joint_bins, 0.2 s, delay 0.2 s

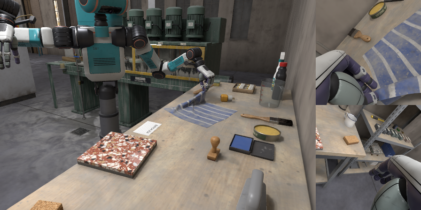R joints 100 92 -73 135 -97 82 -136, 379 -331 299, 0 0 -100, 100 0 0, 93, tips 15 -10 122, 21 103 119, 4 105 123, -13 105 119, -28 101 98. L joints -39 27 68 129 53 -82 5, 197 554 87, 0 0 -100, -87 -49 0, 0, tips 16 -39 123, 24 -56 121, 7 -51 125, -8 -31 78, -18 -32 70. Torso joints 475. Camera 1238 -27 411, -90 25 -34, 27 96 0

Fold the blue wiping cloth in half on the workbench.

128 128 128 128 128 128 128 255 128 128 128 128 128 128 128 128 128 128 128 128 128 128 128 140 145 114 107 123 133 129 0 128 128 128 128 130 128 128 128 128 128 128 128 128 128 128 128
